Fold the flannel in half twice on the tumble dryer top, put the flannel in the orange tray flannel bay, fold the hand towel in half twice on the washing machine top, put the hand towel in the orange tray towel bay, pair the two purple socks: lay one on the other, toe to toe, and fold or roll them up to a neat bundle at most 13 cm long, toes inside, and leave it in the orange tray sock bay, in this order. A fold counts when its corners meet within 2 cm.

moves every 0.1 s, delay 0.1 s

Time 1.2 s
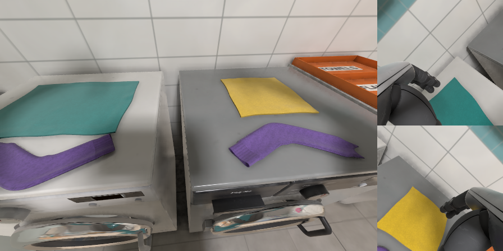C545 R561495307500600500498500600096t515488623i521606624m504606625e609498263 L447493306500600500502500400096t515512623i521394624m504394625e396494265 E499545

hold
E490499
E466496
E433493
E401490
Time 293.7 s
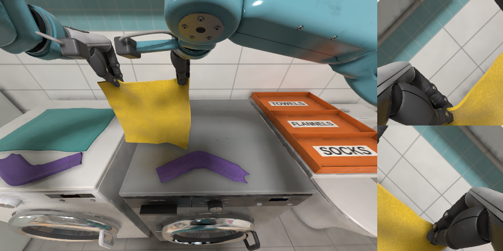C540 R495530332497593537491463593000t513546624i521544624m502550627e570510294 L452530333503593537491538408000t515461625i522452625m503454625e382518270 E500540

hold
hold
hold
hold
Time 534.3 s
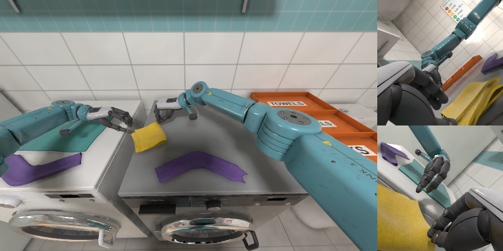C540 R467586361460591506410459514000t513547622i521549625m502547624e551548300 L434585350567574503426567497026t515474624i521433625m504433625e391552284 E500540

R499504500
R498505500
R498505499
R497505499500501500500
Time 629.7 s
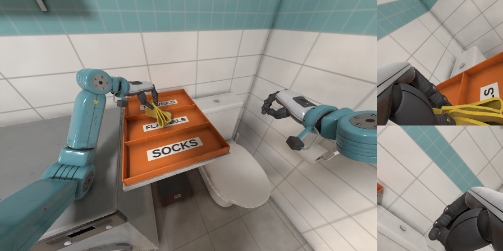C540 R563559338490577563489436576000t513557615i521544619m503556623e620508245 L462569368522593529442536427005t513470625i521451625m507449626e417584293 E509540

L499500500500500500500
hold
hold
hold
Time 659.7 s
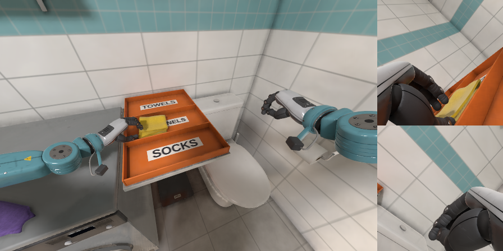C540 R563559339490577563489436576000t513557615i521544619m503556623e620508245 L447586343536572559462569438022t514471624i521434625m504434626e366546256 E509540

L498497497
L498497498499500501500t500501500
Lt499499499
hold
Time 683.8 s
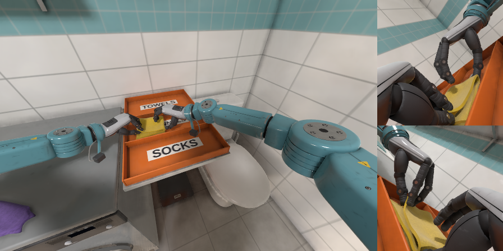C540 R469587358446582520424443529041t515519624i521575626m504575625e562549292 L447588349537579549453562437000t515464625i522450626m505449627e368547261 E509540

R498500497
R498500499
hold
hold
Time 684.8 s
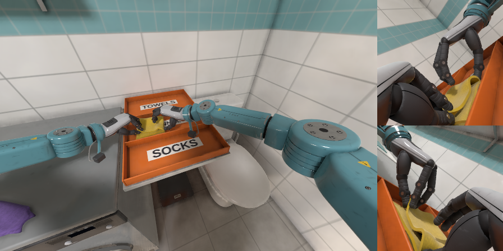C540 R468587357446582520424443529041t515519624i521575626m504575625e562549292 L447588349537579549453562437000t515464625i522450626m505449627e368547261 E509540

hold
R499500499 L499499500
R498500499
R498499499 L499499499
R498499499 L499499499500500501500
R498500499 L498499499
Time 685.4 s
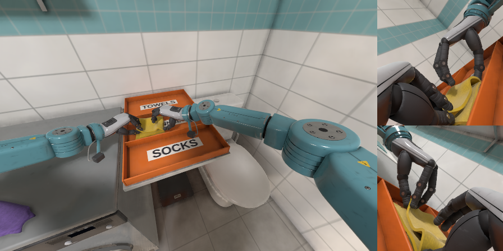C540 R468587356446582520423443529041t515519624i521575626m504575625e562549292 L446587349537579549453561437000t515464625i522450626m505449627e368547261 E509540

R497500499
R498500499 L499500500
R499499499500501499500 L499500500
hold
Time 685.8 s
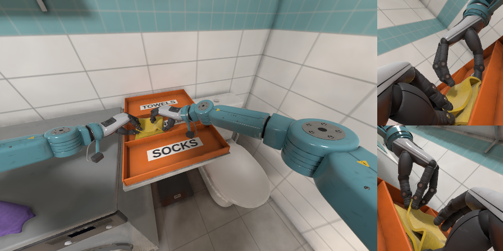C540 R467587356447582521423443530041t515519624i521575626m504575625e561548292 L446587349537579549452561437000t515464625i522450626m505449627e368546260 E509540

hold
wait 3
L500499500
hold
R500499500 L499498501
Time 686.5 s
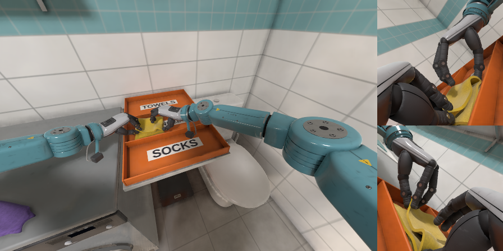C540 R467587356447582521423443530041t515519624i521575626m504575625e561548292 L446587349537579549452561437000t515464625i522450626m505449627e368546260 E509540

L499497501
R500498500500499501500 L499496501
R500498500 L499496501
R500498500 L500496501
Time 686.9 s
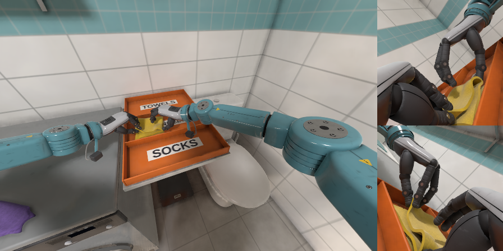C540 R467586356446582520423443529041t515519624i521575626m504575625e561548292 L445586349537579549452561437000t515464625i522450626m505449627e368546260 E509540

R500497500 L500496501
R500497500 L499496501
R499498500 L499496501
R498498500 L498496501
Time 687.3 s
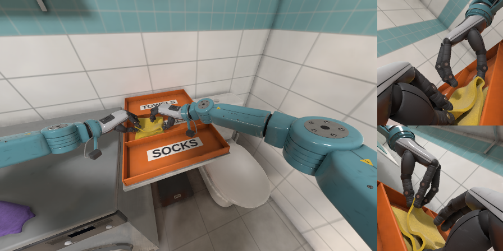C540 R467585356446582520423443529041t515519624i521575626m504575625e561547292 L445584350537579549452561437000t515464625i522450626m505449627e367545260 E509540

R498497500 L499496501
R498497500 L499496501
R497497499 L499496501
R497498499 L498497501
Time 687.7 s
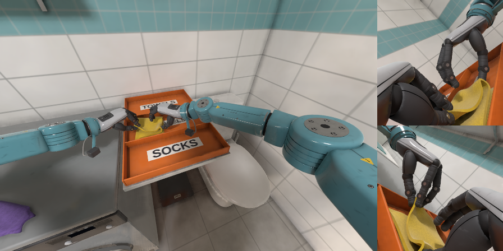C540 R466584356446582520423443529041t515519624i521575626m504575625e561546292 L445582350537579549452561437000t515464625i522450626m505449627e367544260 E509540

R498499499 L499497501
R498499499 L500497501
L500498500
hold
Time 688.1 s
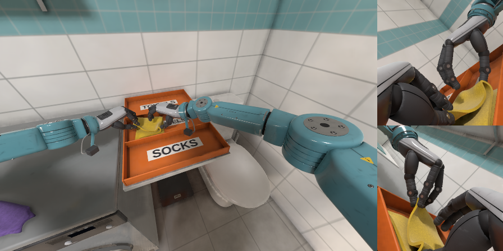C540 R465583355446582520424443529041t515519624i521575626m504575625e560546292 L444581351537579549452561437000t515464625i522450626m505449627e367544260 E509540

hold
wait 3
L499500500
L499499500
L498499500
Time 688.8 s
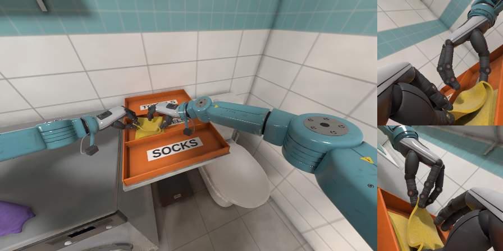C540 R465583355446582520423443529041t515519624i521575626m504575625e560546292 L444581350537579549452561437000t515464625i522450626m505449627e367544260 E509540

R500500499 L498498500501500500500
L497498500
L496498500
R500501500 L496498500
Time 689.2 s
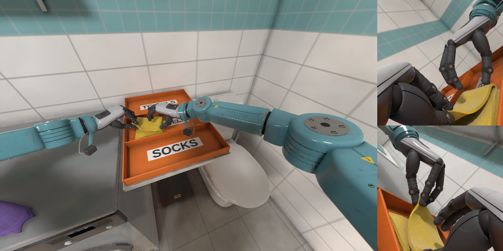C540 R465583355446582520423443529041t515519624i521575626m504575625e561546292 L443580350537579549452562437000t515464625i522450626m505449627e367543259 E509540

R500502500 L497498500
R500503499 L498499500
R499503499
R499504499 L499499500
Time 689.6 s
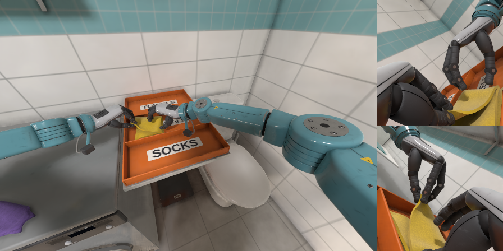C540 R465584355446582520423443529041t515519624i521575626m504575625e561546292 L442580350537579550452562437000t515464625i522450626m505449627e367543258 E509540

R499504500
R499504500
R499504500
R500504499
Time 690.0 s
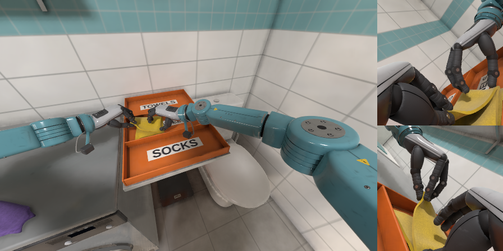C540 R464586355446582520423443529041t515519624i521575626m504575625e560548292 L442579350537579550452562437000t515464625i522450626m505449627e367543258 E509540

R500503499
R500502499
R500502499
hold
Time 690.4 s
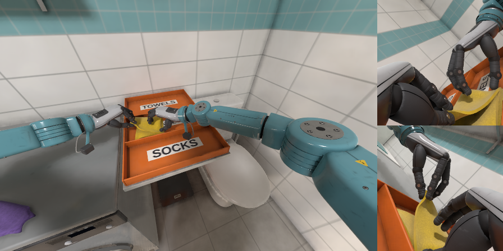C540 R464587354446582520423443529041t515519624i521575626m504575625e560548292 L442579350537579550452562437000t515464625i522450626m505449627e367543258 E509540

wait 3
Rt500499501
hold
Rt500498501
Rt500498500
hold
R500500500 L501500500
R500500500500501500500t500498500
R501499500 L503500501
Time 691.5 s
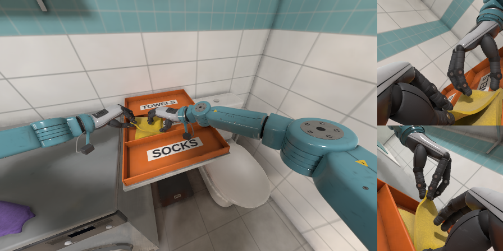C540 R464587354446582521424443530041t515519625i521575626m504575625e561548292 L442579350537579549452562437000t515464625i522450626m505449627e367543258 E509540

R502498500t500498500 L504500501500500499500
R502498501 L505501502
R502498501 L505501502
R504498501t500501500 L505501501
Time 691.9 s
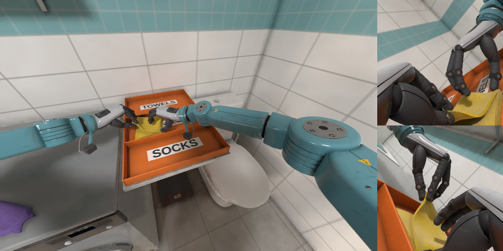C540 R465586354447582521424443530042t515517625i521575626m504575625e561548292 L444580351538578549453562437000t515464625i522450626m505449627e367544260 E509540

R506499501t500501500 L505501500
R506499502 L505502500
R505499502 L504502501
R505499502 L504502501
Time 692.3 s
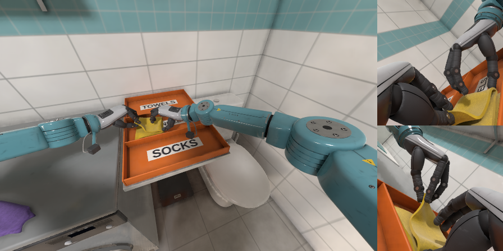C540 R468586355447582521424443530042t515518625i521575626m504575625e563547292 L446580351538578549453562437000t515464625i522450626m505449627e368544261 E509540

R505499501 L504502500
R505500502 L503502500
R505500502 L503502500
R505500502 L502502500
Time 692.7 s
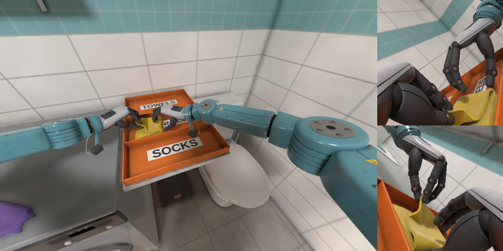C540 R470586356447582521424443530042t515518625i521575626m504575625e564548292 L447581351537578549453562437000t515464625i522450626m505449627e368545262 E509540

R505499502 L501501500
R506498503
R505498504 L501501500
R504497504
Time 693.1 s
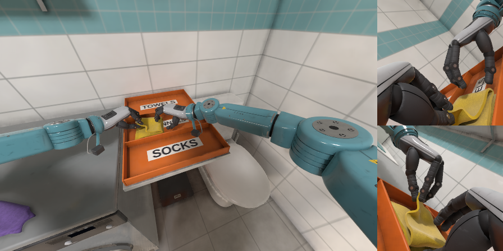C540 R472585357447582521424443530042t515518625i521575626m504575625e565547292 L448582351538578549453562437000t515464625i522450626m505449627e368545262 E509540

R504497503
R504496504
R503496504
R502497503 L500501500
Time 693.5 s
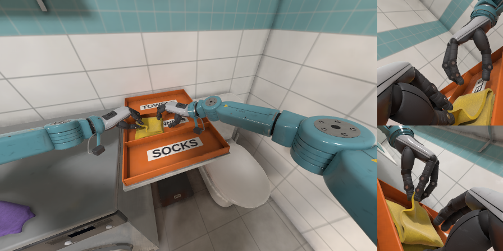C540 R474584359447582521424443530042t515518625i521575626m504575625e565547292 L448582351538578549453562437000t515464625i522450626m505449627e368545262 E509540

R502497501
R502498501
R501499501
hold
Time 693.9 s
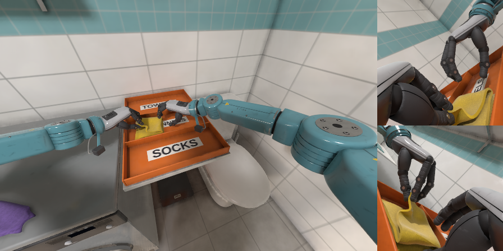C540 R474583359446582521424443530042t515518625i521575626m504575625e566546292 L448582351538578549453562437000t515464625i522450626m505449627e368545262 E509540

R500500500
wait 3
R499498498500502501500t500502500i500498500 L500499500
R497497495501505502500t501508499i500494499m500497499 L499498501
R493496490502509503500t500502500i500498500m500499500 L499496502
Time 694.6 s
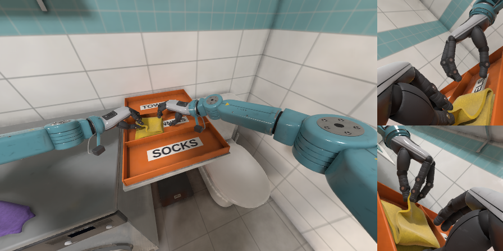C540 R474582358446581523426441532038t515520624i521573625m504575625e567546292 L448582351538578549453562437000t515464625i522450626m505449627e368545262 E509540

R490496487502512504500t500508499i500495499m500497500 L498494502500500501500
R489497487502514505500t499498500i500502500m500499500 L498493502
R488499488503515505500t500498500m500499500 L498493503
R486501489502516504500 L498493504499500500500
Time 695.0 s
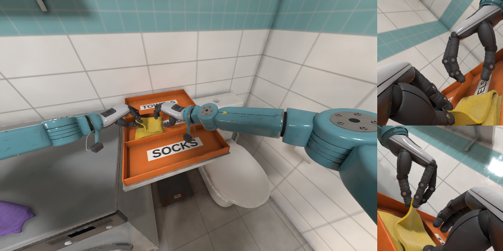C540 R469581354447576536437435544034t515523624i521571625m504573625e570542291 L447579353537579549452562437000t515464625i522450626m505449627e368544263 E509540

R486503490502516502500e484484502 L498492504
R489503493502513501500 L498493503
R493502496501509501500 L498496502
R497502498 L499498502
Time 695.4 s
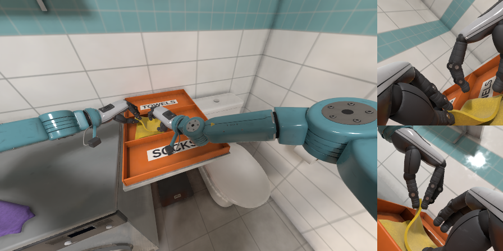C540 R465582351453574547448433553036t515521624i521572625m504573625e564538292 L446576354537579549452561437000t515464625i522450626m505449627e369542263 E509540

hold
hold
hold
R499499501500503500500t500495500i500505500m500505500 L500499501
R497499501500507499500 L500497502
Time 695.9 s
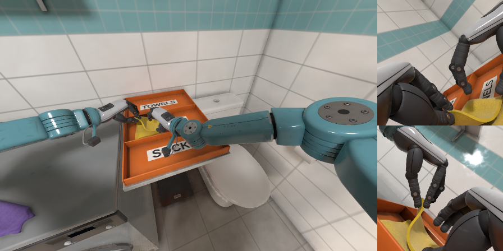C540 R464582351453574548449433554036t515521624i521572625m504573625e563537292 L446576354537579549452561437000t515464625i522450626m505449627e369542263 E509540

R495499501500509499500 L499496503
R495500501500509500500e487502501 L499496504
R496501502500510500500e489508501 L499496504501500500500
R495501502500510500500e488510501 L500496504
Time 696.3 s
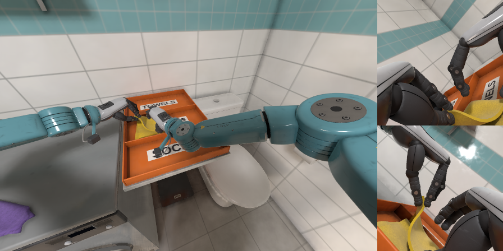C540 R463582351460574553456433560046t515517624i521577625m504578625e558538292 L446574356537579549452561437000t515464625i522450626m505449627e369541264 E509540

R495499502501510499500e487510500 L500495503
R494500502500510499500e486512500 L500495504
R496500502500508500500 L499496503
R498501501500504500500 L499499502
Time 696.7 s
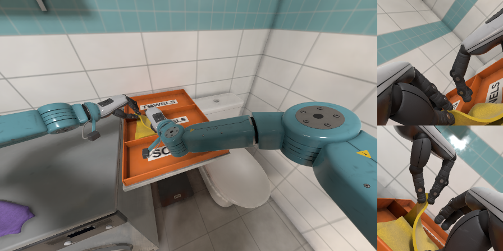C540 R461581352469575559465434566046t515516624i521577625m504578625e553541292 L446572357537579549452562437000t515464625i522450626m505449627e369540265 E509540

R500499500
hold
hold
hold
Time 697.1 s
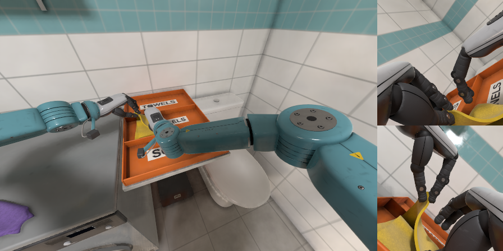C540 R461581352470575560466433566046t515516624i521577625m504578625e553541292 L445572357537579549452562437000t515464625i522450626m505449627e369540265 E509540

R499500499e501505499
R499500498
R498501498e501510500
R497502497
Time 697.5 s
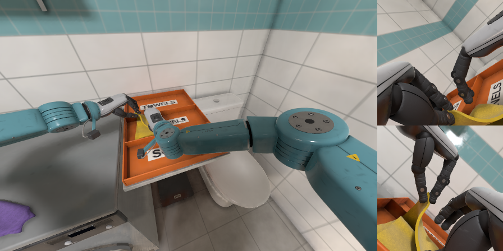C540 R460582352470575560466433566046t515516624i521577625m504578625e553544292 L445572357537579550452562437000t515464625i522450626m505449627e369540265 E509540

R497502498e499511499
R496502497501500501500
R496503498e497511499
R495504500
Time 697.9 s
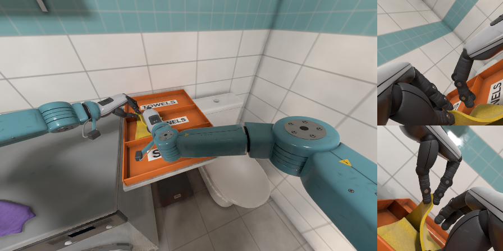C540 R459583351469574560466433566046t515516624i521577625m504578625e552549292 L445572357537579550452562437000t515464625i522450626m505449627e369540265 E509540

R495503502e496510499
R495502501
R496503502e496511498
R497503504
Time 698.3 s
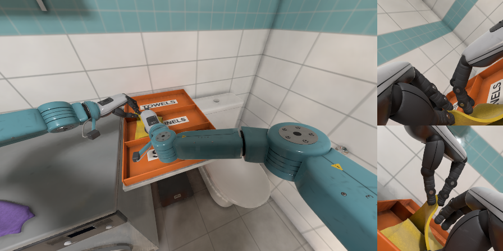C540 R457584352470574560466433566046t515516624i521577625m504578625e551552291 L445572357537579549452562437000t515464625i522450626m505449627e369540265 E509540

R497502505e497510498
R497500505500500500500
R498501505e497508499
R498500505
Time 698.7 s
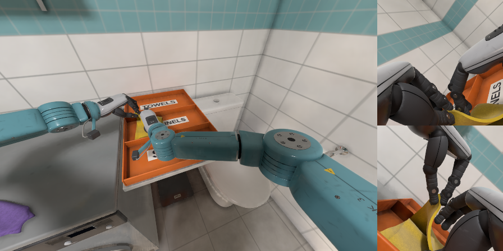C540 R456584354470574560466433566046t515516624i521577625m504578625e549555290 L445572357537579549452562437000t515464625i522450626m505449627e369540265 E509540

R499501505e498508498
R499499505
R499500506e498507498 Lt501489497i499506498
R499500506 L501500500t500491498i499505499m500505498
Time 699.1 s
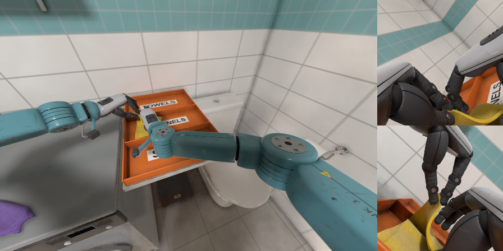C540 R455584356470574560466433566046t515516624i521577625m504578625e548558290 L445572357537579550452562437000t515464625i522450626m505449627e369540265 E509540

R500500505i500501500e498507498
R500500503
R500501502
hold
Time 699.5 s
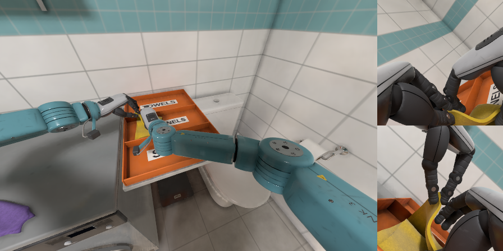C540 R455585358470574560466433566046t515516624i521578625m504578625e547560289 L446572357537579550452562437000t515465626i521449626m504449627e369540265 E509540

Lt501490497i499506498
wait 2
R501499499t500503500i500497500m500497500 Lt501489497m500506497
R502499498499500500500t500505500i500495500m500495500
hold
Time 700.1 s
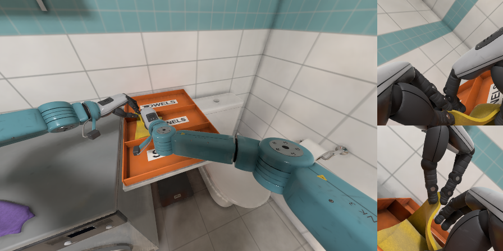C540 R455584357470574560466433566042t515518624i521576625m504575625e548560289 L446572357537579549452562437000t515465626i521450626m504449627e369540265 E509540

Rt500504500i500496500m500495500
Rt500504500i500496500m500495500
Ri500496500m500495500 Lt501488497i500507498
Rt500503500i500496500m500495500
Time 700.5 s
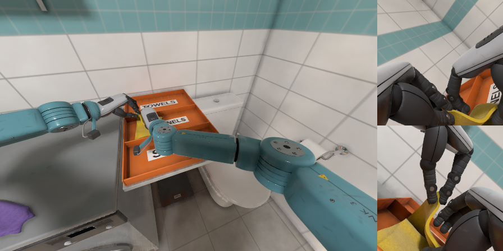C540 R456584357470575559466433567032t515523624i521570625m504569625e548560289 L446572357537579549452562437000t515465626i521449626m504449627e369540265 E509540

Rt500504500i500496500m500495500
Ri500496500m500495500
Rt500504500i500496500m500495500 Lt501488496
Rt500504500i500496500m500495500
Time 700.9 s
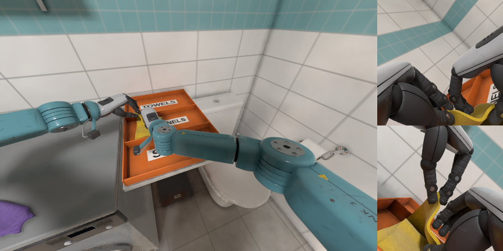C540 R456584357470575559466433567023t516526624i521566625m504563625e548560289 L446572357537579549452562437000t515464626i522449626m504449627e369540265 E509540

Rt500504500i500496500m500495500 Li498508497
Rt500504500i500496500m500495500 Lt501487496
Rt499504500i500496500m500495500 Lm501506497
Rt499504500i500496500m500495500
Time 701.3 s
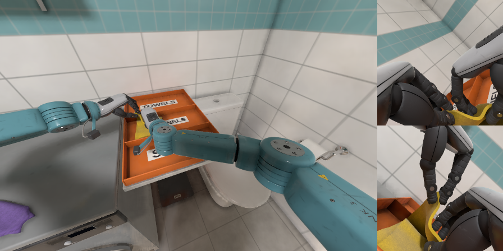C540 R456584357470575559466433567013t516531624i521561625m504557625e548560289 L446572357537579549452562437000t515465625i521449626m504449627e369540265 E509540

Rt500504500i500496500m500495500
Rt500505500i500496500m500495500 Lt501486496
Rt500505500i500495500m500495500 Li499508497
Rt500505500i500495500m500495500
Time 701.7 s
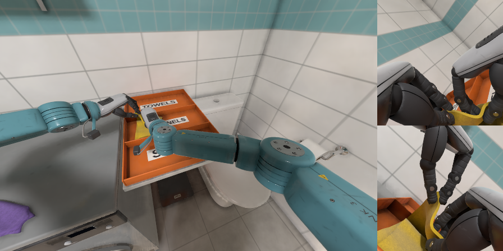C540 R456584357470575559466433567004t515535625i521556625m504552626e548560289 L446572357537579549452562437000t515464625i521449626m504450627e369540265 E509540

Rt500506500i500495500m500494500
Rt500507499i500494499m500495499 Li499509497
Rt500503499i500493499 Lt501485496
R501501499i500493498m500497498 L499502499
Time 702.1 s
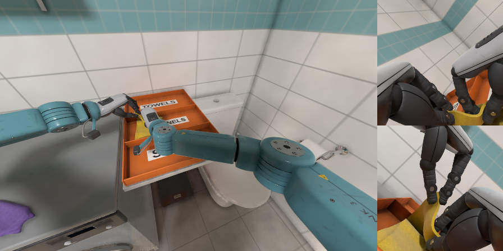C540 R456584357470574559467433567002t515535626i521553626m504550627e548560289 L446572357537579549452562437000t515465626i521451625m504449627e369540265 E509540

Rt501508498i500497499m500496498 L499503498
R502501500t501513497i499496498m501495498 L499504497m500507496
R502500500t501515496i499494497m501494497 L499504497
R501500499 L500505497
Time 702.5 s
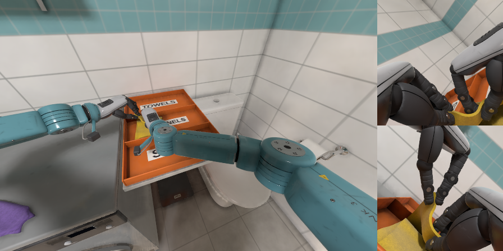C540 R456584357470575559466433567001t515535626i521552626m504550627e549560289 L445574356537579549452562437000t515465626i521451625m504449627e369541264 E509540

R501500499 L500505497i499508497
R501500499 L500505497
R501500499 L500505497
R501500499 L501505497
